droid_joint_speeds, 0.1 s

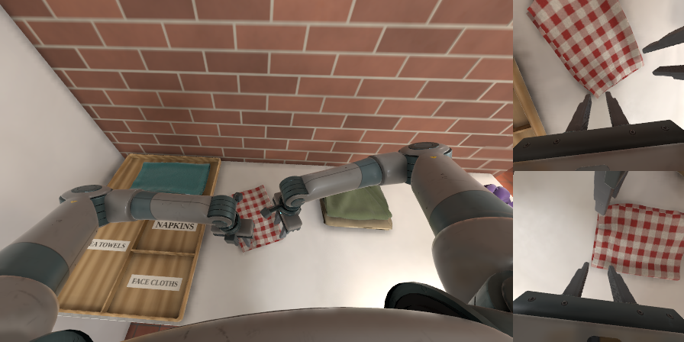R joints 66 37 -104 126 57 -76 -7, 401 -132 876, -1 6 -100, 98 19 0, 46. L joints 57 25 -98 123 52 -80 87, 368 17 865, -2 -15 -99, -24 -96 15, 35. Torso joints 856. Base. Head -7 51. Camera 131 -9 1576, 63 -7 -78, -11 -99 0

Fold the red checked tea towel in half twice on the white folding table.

[0.01, -0.01, -0.01, 0.02, 0.00, -0.03, 0.03, 0.67, 0.17, -0.19, -0.11, -0.09, 0.19, -0.12, -0.49, 0.73, 0.000, 0.000, 0.000, 0.00, 0.00, 0.00]
